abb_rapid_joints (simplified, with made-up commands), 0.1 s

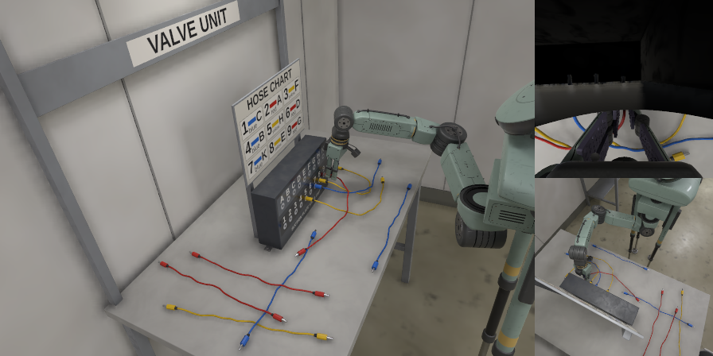R joints 72 104 -76 91 100 -93 25, 748 -218 90, 19 -1 -98, -6 -100 0, 13. Torso joints 589. Base. Camera 267 990 934, 46 -70 -54, -87 -48 -11
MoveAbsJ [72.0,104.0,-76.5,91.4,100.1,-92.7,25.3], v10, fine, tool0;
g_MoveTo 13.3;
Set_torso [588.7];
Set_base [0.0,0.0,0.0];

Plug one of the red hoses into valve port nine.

MoveAbsJ [71.3,103.8,-76.7,90.7,98.9,-91.6,25.2], v40, fine, tool0;
g_MoveTo 0.0;
Set_base [0.1,-0.1,0.0];
